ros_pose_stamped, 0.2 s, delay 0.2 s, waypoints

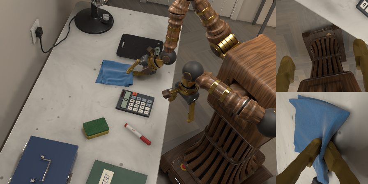R 402 -425 766, 56 -50 -66, -43 50 -75, 3. L 426 -62 920, 0 0 -100, 0 -100 0, 100. Camera 1096 444 1965, -42 -48 -77, -82 56 10
right_pose: {position: {x: 0.4025, y: -0.4248, z: 0.7662}, orientation: {x: -0.334, y: 0.848, z: -0.369, w: 0.183}}
right_gripper: {position: 0.0027}
left_pose: {position: {x: 0.4255, y: -0.0619, z: 0.9195}, orientation: {x: -1.000, y: 0.000, z: 0.000, w: 0.001}}
left_gripper: {position: 0.1000}

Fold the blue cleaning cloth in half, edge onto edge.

right_pose: {position: {x: 0.4020, y: -0.4253, z: 0.7665}, orientation: {x: -0.334, y: 0.851, z: -0.363, w: 0.181}}
right_gripper: {position: 0.0178}
left_pose: {position: {x: 0.4254, y: -0.0627, z: 0.9197}, orientation: {x: -1.000, y: 0.000, z: 0.000, w: 0.001}}
